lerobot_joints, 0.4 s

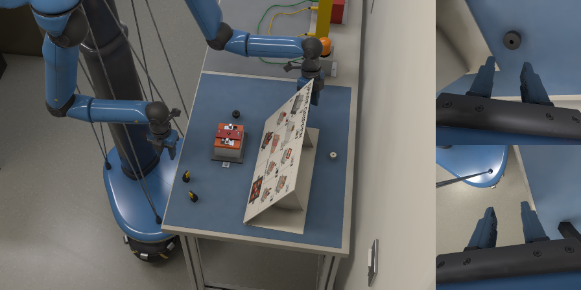R joints -30 -25 122 0 -97 100, 253 -115 35, 0 0 -100, 94 34 0, 38. L joints 23 13 88 16 -93 -23, 526 341 64, 21 -21 -95, 4 98 -21, 40. Torso joints 739. Base. Camera 1196 -787 1682, -41 40 -82, 75 65 -6
{"right_j1.pos": -30.4, "right_j2.pos": -25.0, "right_j3.pos": 121.5, "right_j4.pos": -0.2, "right_j5.pos": -96.5, "right_j6.pos": 100.2, "right_grip.pos": 41, "left_j1.pos": 23.5, "left_j2.pos": 12.5, "left_j3.pos": 87.7, "left_j4.pos": 16.3, "left_j5.pos": -93.4, "left_j6.pos": -22.7, "left_grip.pos": 43, "t1.pos": 739.2, "forward.pos": 0.0, "left.pos": 0.0, "turn_left.pos": 0.0}

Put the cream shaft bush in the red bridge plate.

{"right_j1.pos": -30.3, "right_j2.pos": -25.0, "right_j3.pos": 121.5, "right_j4.pos": -0.2, "right_j5.pos": -96.5, "right_j6.pos": 100.2, "right_grip.pos": 41, "left_j1.pos": 20.0, "left_j2.pos": 19.7, "left_j3.pos": 71.1, "left_j4.pos": 30.6, "left_j5.pos": -75.9, "left_j6.pos": -48.6, "left_grip.pos": 43, "t1.pos": 739.1, "forward.pos": 0.0, "left.pos": 0.0, "turn_left.pos": 0.0}
